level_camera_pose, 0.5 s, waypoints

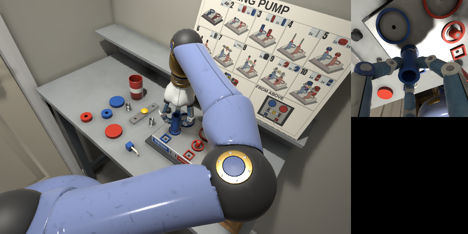R 43 478 444, 0 100 1, -14 1 -99, 25, tips 0 -20 146, 17 10 146, -18 11 145. Base. Camera 589, 6 73 68, 100 -8 0
R511620361500600501486501401025t500500500i500500500m500500500 B500500500

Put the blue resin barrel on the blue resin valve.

R511620361500600501486501401010t500524487i472483480m529484479
